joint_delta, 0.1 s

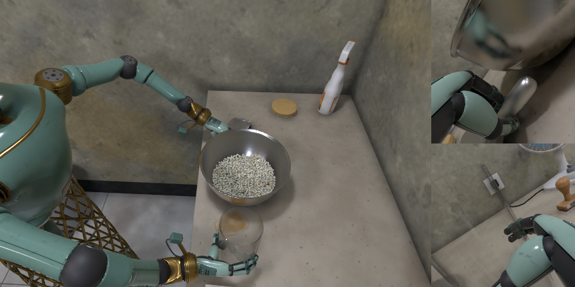R joints 86 17 26 75 -31 58 66, 563 -99 65, 58 78 -22, 80 -59 1, 81, tips 13 -17 100, 18 91 102, 4 89 105. L joints 72 58 75 74 -5 1 -91, 530 281 23, 36 -6 -93, -87 33 -36, 7, tips 13 -28 104, 17 -47 105, 4 -49 105. Torso joints 779. Camera 522 -409 771, -3 68 -73, 100 5 0

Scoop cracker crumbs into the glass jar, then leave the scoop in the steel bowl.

R502500500502500496501499t499504501i499490503m500488501 L500500500500500500500493t505466481i498523487m500511494
